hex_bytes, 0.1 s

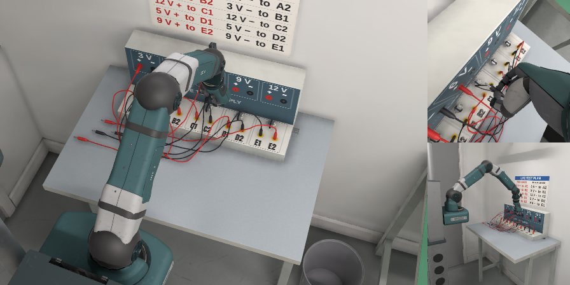R -19 1339 1057, -52 79 33, 77 60 -23, 0, tips 19 37 106, 19 55 108, 7 45 63. Base. Camera 1517, 0 83 55, 100 0 0

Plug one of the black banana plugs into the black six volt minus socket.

839851862800800800FFF800800800800800800800800800800800800
